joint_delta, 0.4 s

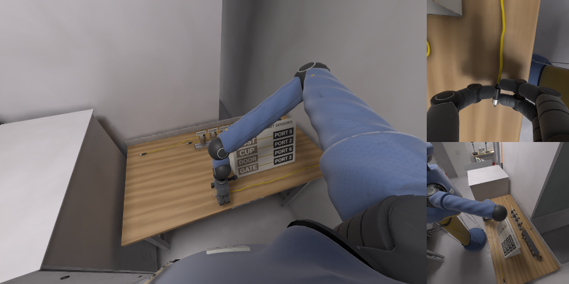R joints 86 33 -126 131 -62 -26 1, 445 -146 34, 0 0 -100, -100 -4 0, 4, tips 0 -15 158, 15 11 160, -15 12 160. Torso joints 878. Base. Head -15 48. Camera 133 -27 842, 64 -17 -75, -26 -97 0

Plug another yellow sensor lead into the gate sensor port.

R531472529546484485587496t500508496i500494497m500493497 B500500500
